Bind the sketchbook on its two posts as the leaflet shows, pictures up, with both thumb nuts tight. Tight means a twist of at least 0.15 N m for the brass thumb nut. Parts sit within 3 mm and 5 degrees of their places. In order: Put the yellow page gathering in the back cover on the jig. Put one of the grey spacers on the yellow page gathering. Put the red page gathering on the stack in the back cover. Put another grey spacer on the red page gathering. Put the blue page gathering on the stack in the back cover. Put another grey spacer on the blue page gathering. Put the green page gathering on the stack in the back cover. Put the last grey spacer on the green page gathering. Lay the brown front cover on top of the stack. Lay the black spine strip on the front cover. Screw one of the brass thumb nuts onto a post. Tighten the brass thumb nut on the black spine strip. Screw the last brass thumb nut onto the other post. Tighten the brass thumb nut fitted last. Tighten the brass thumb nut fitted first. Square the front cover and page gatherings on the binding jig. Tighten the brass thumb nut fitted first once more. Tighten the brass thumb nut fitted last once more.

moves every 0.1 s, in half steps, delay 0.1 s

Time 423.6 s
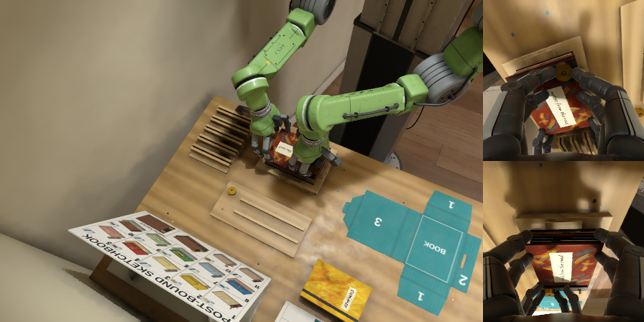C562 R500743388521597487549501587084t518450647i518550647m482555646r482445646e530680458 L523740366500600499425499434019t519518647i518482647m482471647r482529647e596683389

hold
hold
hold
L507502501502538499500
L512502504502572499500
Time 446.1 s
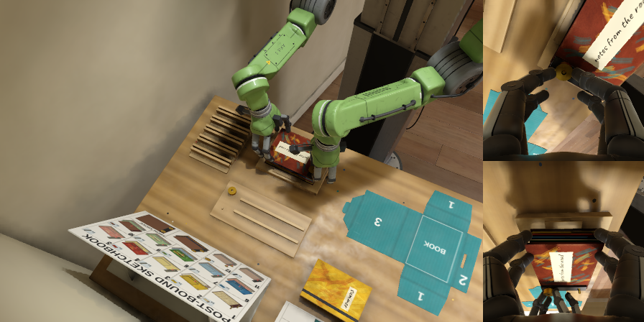C562 R500743388521597487549501587084t518450647i518550647m482555646r482446646e530680458 L531740363499600500497500600019t519517647i518483647m482471647r482529647e603676391

hold
hold
hold
hold
hold
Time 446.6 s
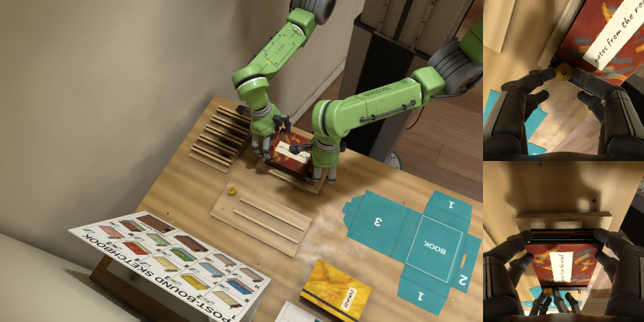C562 R500743388521597487549501587084t518450647i518550647m482555646r482446646e530680458 L531740363499600500497500600019t519517647i518483647m482471647r482529647e603676391

hold
hold
hold
hold
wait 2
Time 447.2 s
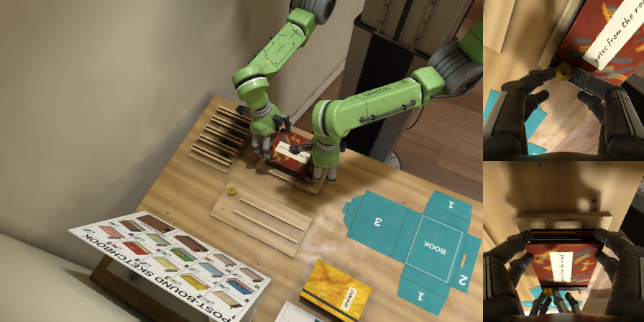C562 R500743388521597487549501587084t518450647i518550647m482555646r482446646e530680458 L531740363499600500497500600019t519517647i518483647m482471647r482529647e603676391

hold
hold
hold
hold
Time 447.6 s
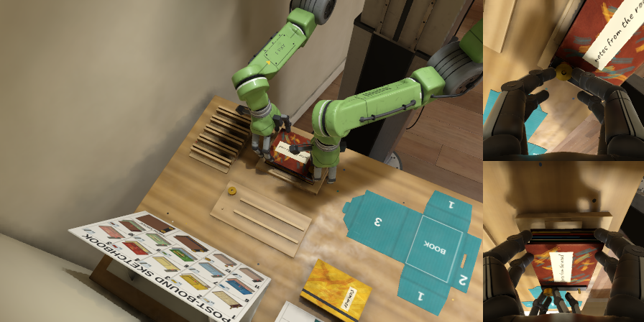C562 R500743388521597487549501587084t518450647i518550647m482555646r482446646e530680458 L531740363499600500497500600019t519517647i518483647m482471647r482529647e603676391

hold
hold
hold
hold
Lt499509500i500491500
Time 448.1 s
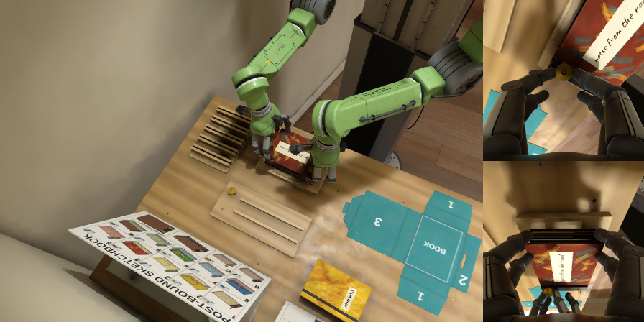C562 R500743388521597487549501587084t518450647i518550647m482555646r482446646e530680458 L531740363499600500497500600019t519517647i518483647m482471647r482529647e603676391

hold
hold
Lt500504500i500494500
Li500498500
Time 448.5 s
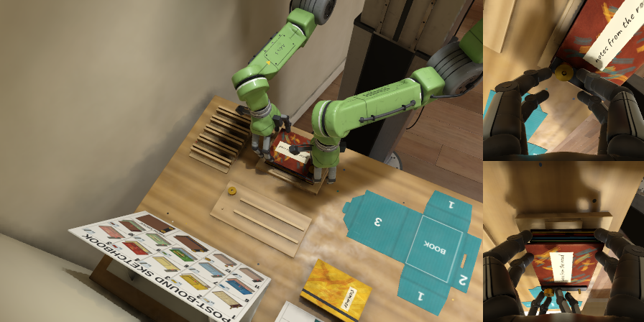C562 R500744388521597487549501587084t518450647i518550647m482556646r482446646e530680458 L531740363499600500497500600034t518525647i518475647m482471647r482529647e603677391

hold
Lt500500499
Lt500499499
Li500501500
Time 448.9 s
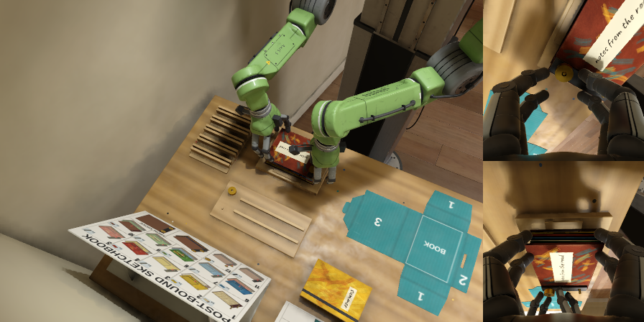C562 R500743388521597487549501587084t518450647i518550647m482556646r482446646e530680458 L531740363499600500497500600038t518527646i518473647m482471647r482529647e603677391

Lt500499500
hold
hold
hold
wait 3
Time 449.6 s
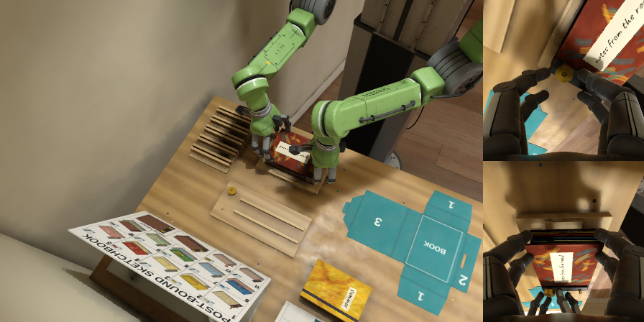C562 R500743388521597487549501587084t518450647i518550647m482556646r482446646e530680458 L531740363499600500497500600036t518526646i518474647m482471647r482529647e603677391

hold
hold
hold
hold
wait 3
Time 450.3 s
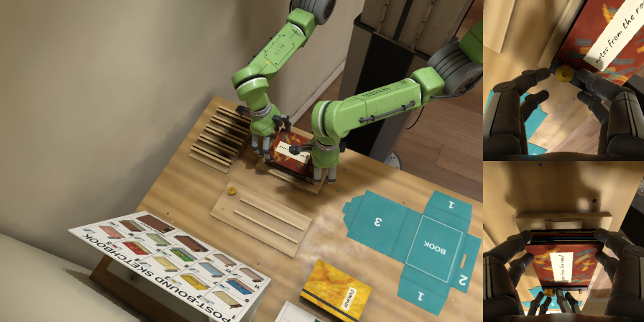C562 R500743388521597487549501587084t518450647i518550647m482556646r482446646e530680458 L531740363499600500497500600036t518526646i518474647m482471647r482529647e603677391

hold
hold
hold
hold
hold
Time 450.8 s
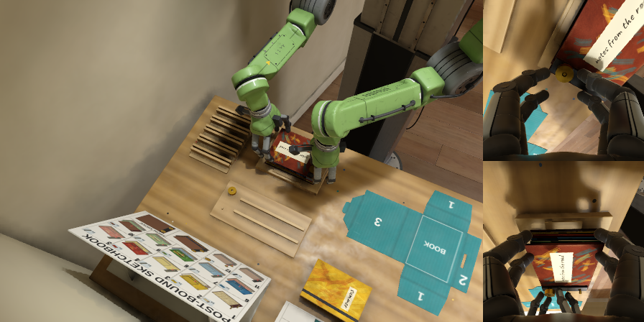C562 R500743388521597488549501587084t518450647i518550647m482556646r482446646e530680458 L531740363499600500497500600036t518526646i518474647m482471647r482529647e603677391

hold
hold
hold
hold
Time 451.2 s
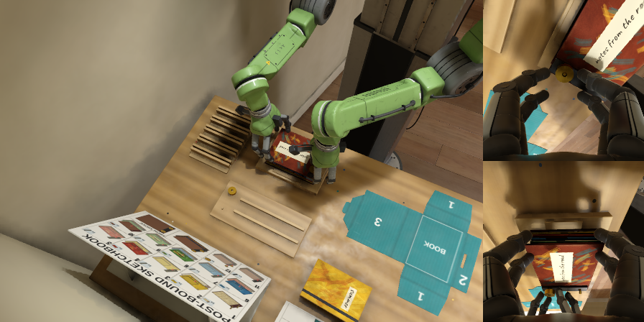C562 R500743388521597488549501587084t518450647i518550647m482556646r482446646e530680458 L531740363499600500497500600036t518526646i518474647m482471647r482529647e603677391

hold
hold
hold
hold
hold
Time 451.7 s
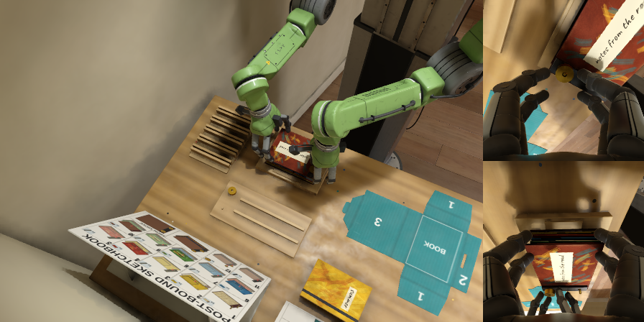C562 R500743388521597487549501587084t518450647i518550647m482556646r482446646e530680458 L531740363499600500497500600036t518526646i518474647m482471647r482529647e603677391

hold
hold
hold
hold
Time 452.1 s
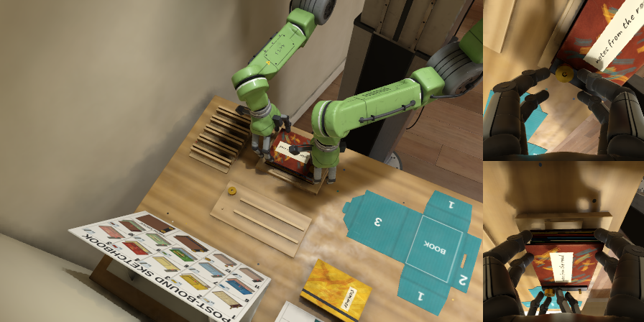C562 R500743388521597487549501587084t518450647i518550647m482556646r482446646e530680458 L531740363499600500497500600036t518526646i518474647m482471647r482529647e603677391

hold
hold
hold
hold
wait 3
